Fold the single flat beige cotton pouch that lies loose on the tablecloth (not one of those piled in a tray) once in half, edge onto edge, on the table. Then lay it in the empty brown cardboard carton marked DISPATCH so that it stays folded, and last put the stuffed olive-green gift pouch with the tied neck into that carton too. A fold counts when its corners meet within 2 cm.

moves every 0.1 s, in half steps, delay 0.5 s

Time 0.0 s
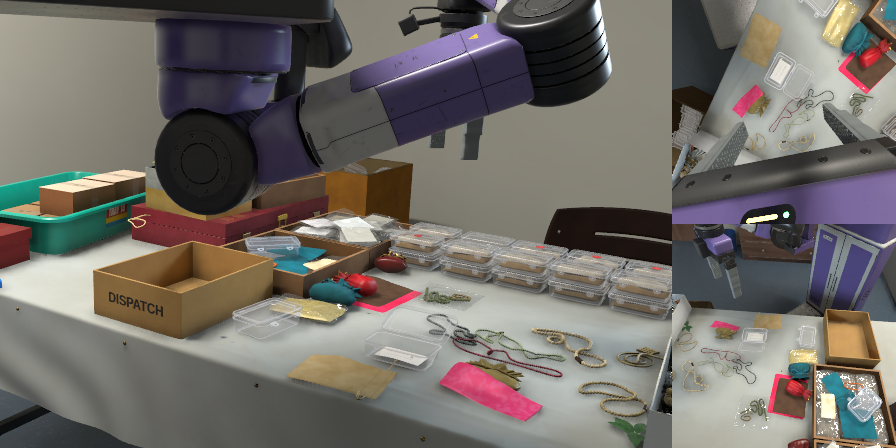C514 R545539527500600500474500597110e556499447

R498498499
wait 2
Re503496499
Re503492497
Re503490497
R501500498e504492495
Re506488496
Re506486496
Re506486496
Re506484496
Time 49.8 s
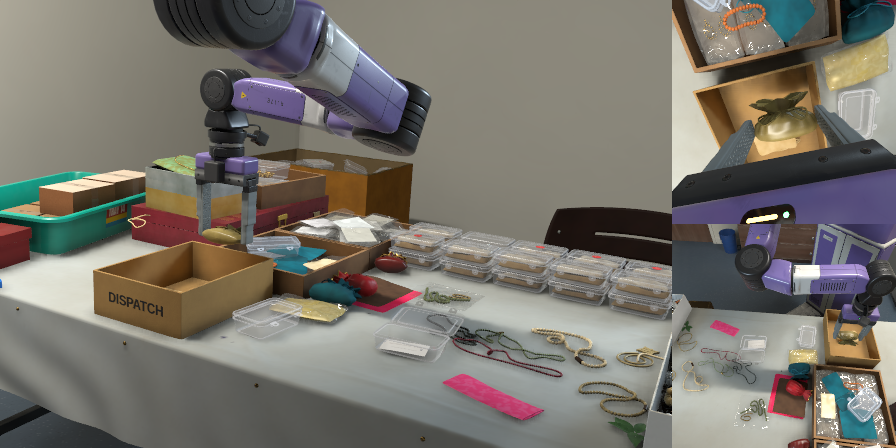C514 R450594584500600500586500449087e517529535

R500534500
R500526500
R501520498
R501516498
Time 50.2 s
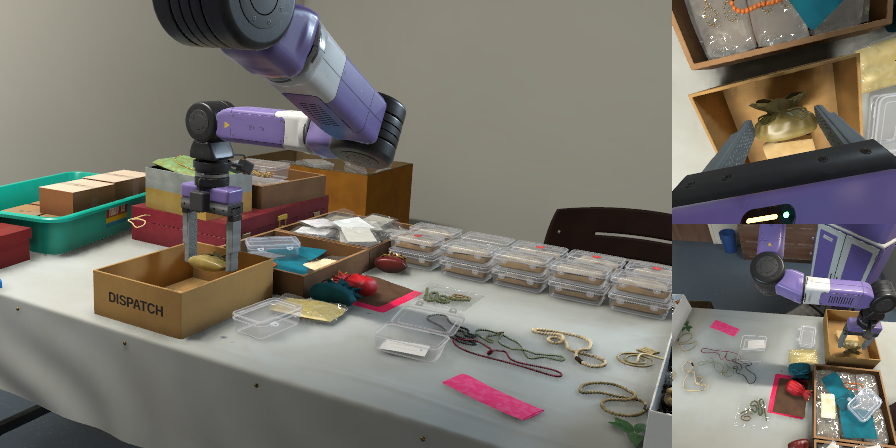C514 R445610587500600500586500450087e512535535

R501506498
hold
hold
R499498497500500500523
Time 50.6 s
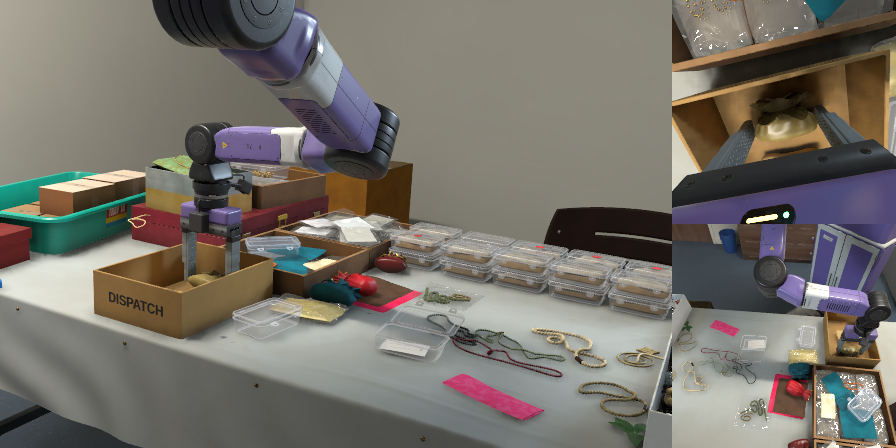C514 R445618587500600500586500450087e511538534

hold
R499496497
R501490498
R502474501
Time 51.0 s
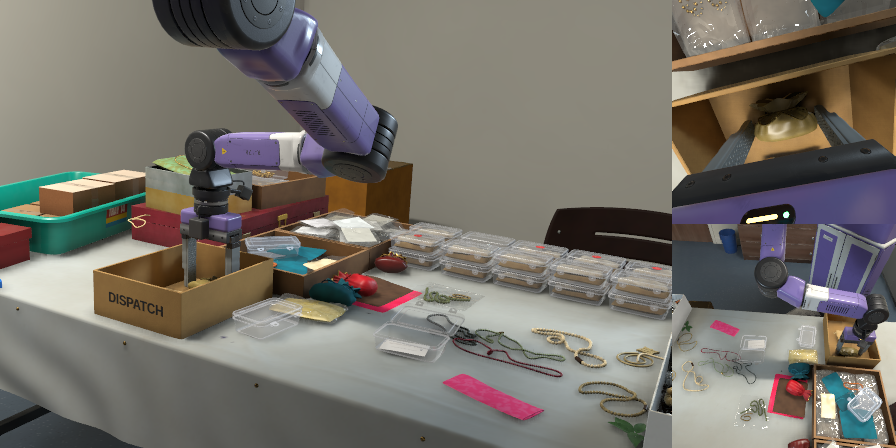C514 R445619588500600500586500450087e511538534

R503458503
R503448503
R501440498
R499424497e512474509
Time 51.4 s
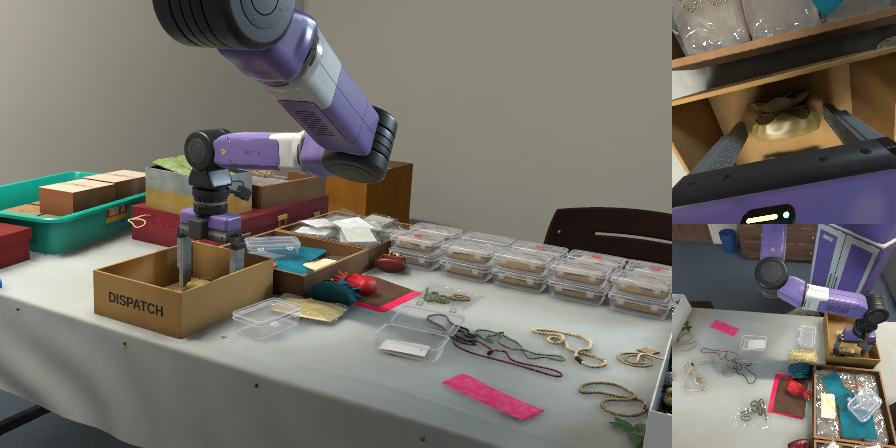C514 R445619587500600500586500450110e511538534

R498410495e510468513
R500404496e509462514
R500410496
R497428497
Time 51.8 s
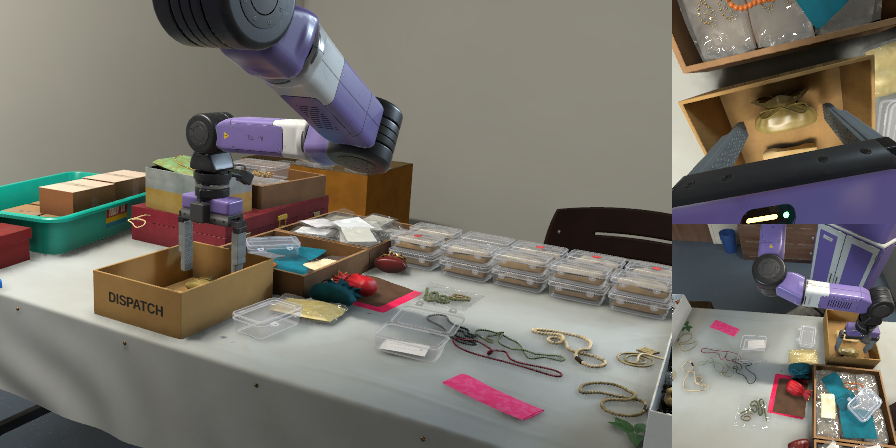C514 R446608588500600501586500449110e513533535

R497448497
R500472496
hold
hold
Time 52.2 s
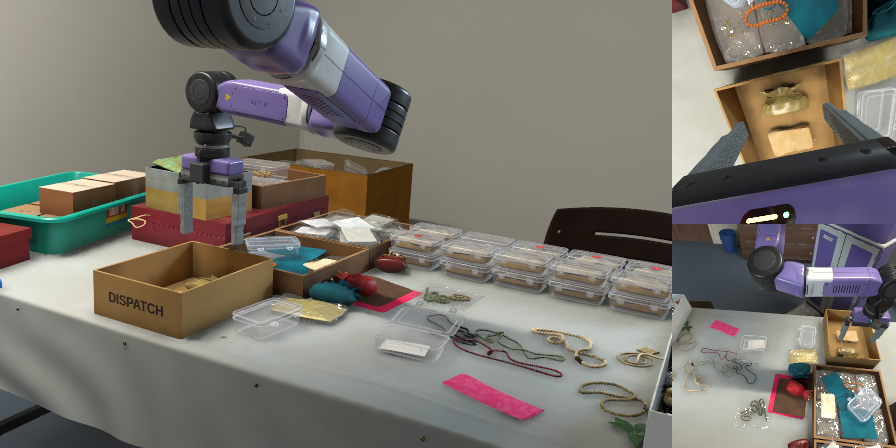C514 R446588588500600501586501450110e515525538

hold
hold
hold
hold
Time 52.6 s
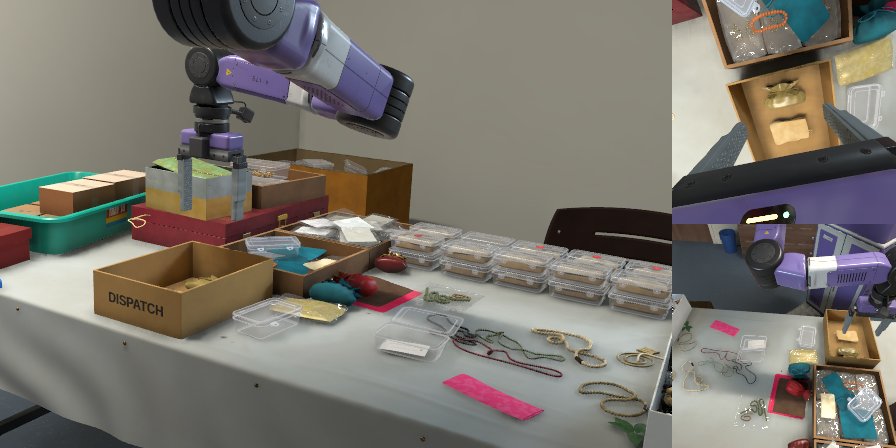C514 R446582587500600500586500450110e516522539

hold
hold
hold
hold
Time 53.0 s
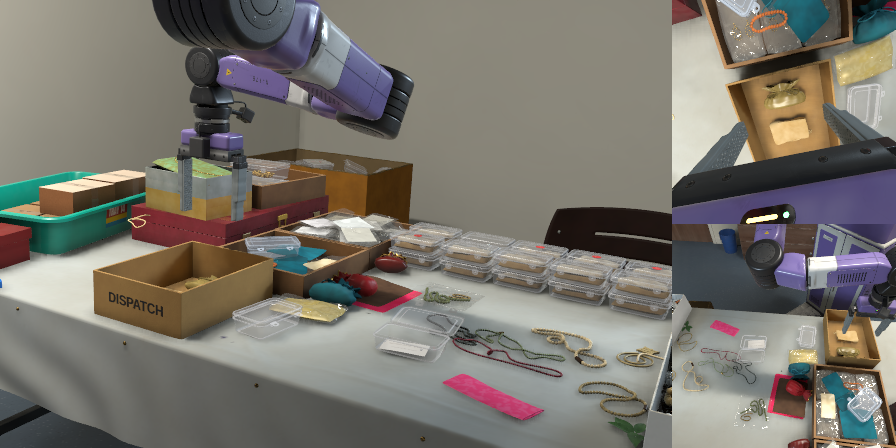C514 R445582587500600500586500450110e516522539

hold
hold
hold
hold
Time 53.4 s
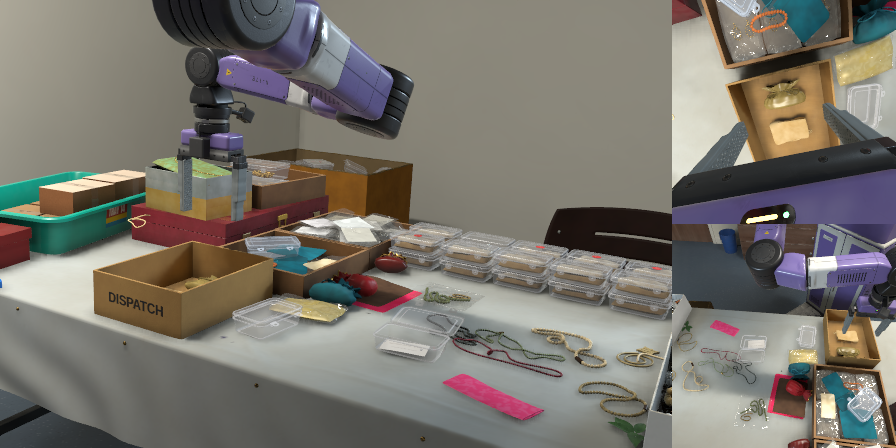C514 R445582587500600500586500450110e516522539

done
